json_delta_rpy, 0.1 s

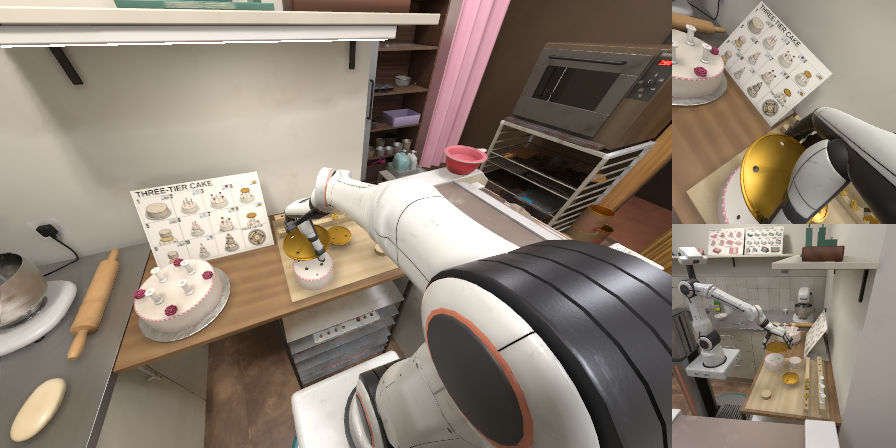R 533 45 1071, 0 -1 -100, 94 35 0, 136, tips 21 -24 170, 30 151 176, 5 151 177, -18 146 173, -40 142 148. Base. Camera 19 127 1599, 70 -26 -66, -35 -94 0

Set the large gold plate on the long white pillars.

{"arm": {"position": {"x": 1.0, "y": 24.4, "z": 4.3}}}
